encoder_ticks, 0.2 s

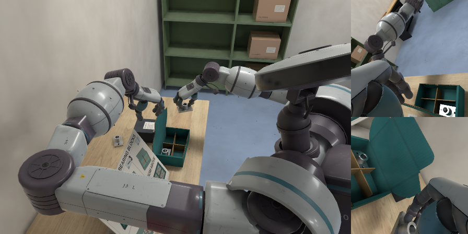R joints 47 59 -22 103 70 -61 -38, 721 -414 162, 28 -20 -94, 59 81 1, 24, tips 21 34 153, 30 77 154, 6 79 155. L joints 113 31 -90 99 111 -55 -52, 673 -85 318, 23 -8 -97, 33 94 0, 55, tips 22 -20 153, 30 -96 154, 6 -95 154. Torso joints 501. Base. Camera 8 563 1018, 49 -62 -61, -79 -62 -1
2580,2723,1792,3220,2839,1352,1614,24,21,34,153,30,77,154,6,79,155,3331,2405,1023,3172,3308,1418,1456,55,22,-20,153,30,-96,154,6,-95,154,501,0,0,2048

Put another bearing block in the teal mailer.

2585,2728,1791,3226,2924,1333,1504,9,22,50,149,30,67,151,6,73,152,3301,2386,1054,3072,3372,1332,1295,55,22,-20,153,30,-95,154,6,-95,154,501,0,0,2048
